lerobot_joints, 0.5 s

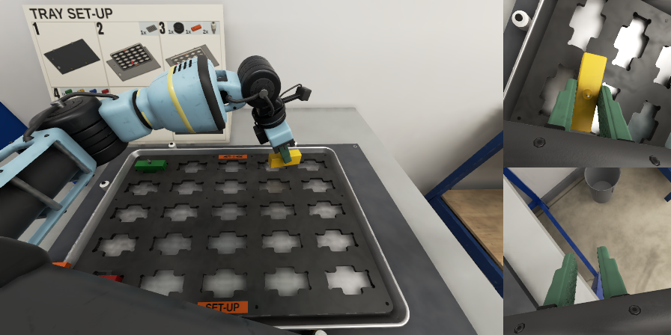R joints 25 73 25 125 -112 96 37, 437 -488 140, 48 -12 -87, -22 -98 1, 24. L joints 112 22 -79 90 -95 78 2, 562 12 96, 16 -34 -93, -91 -42 0, 25. Torso joints 405. Base. Camera 192 18 433, 66 15 -73, 22 -98 0
{"right_j1.pos": 25.1, "right_j2.pos": 73.2, "right_j3.pos": 25.2, "right_j4.pos": 124.7, "right_j5.pos": -111.7, "right_j6.pos": 96.0, "right_j7.pos": 36.7, "right_grip.pos": 22, "left_j1.pos": 112.2, "left_j2.pos": 21.9, "left_j3.pos": -78.5, "left_j4.pos": 89.7, "left_j5.pos": -95.3, "left_j6.pos": 77.9, "left_j7.pos": 1.9, "left_grip.pos": 22, "t1.pos": 404.7, "forward.pos": 0.0, "left.pos": 0.0, "turn_left.pos": 0.0}

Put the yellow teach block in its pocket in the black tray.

{"right_j1.pos": 25.1, "right_j2.pos": 73.2, "right_j3.pos": 25.3, "right_j4.pos": 124.9, "right_j5.pos": -111.6, "right_j6.pos": 96.1, "right_j7.pos": 36.8, "right_grip.pos": 22, "left_j1.pos": 111.4, "left_j2.pos": 4.0, "left_j3.pos": -79.2, "left_j4.pos": 63.9, "left_j5.pos": -93.1, "left_j6.pos": 76.2, "left_j7.pos": -18.7, "left_grip.pos": 16, "t1.pos": 404.3, "forward.pos": 0.0, "left.pos": 0.2, "turn_left.pos": 0.0}
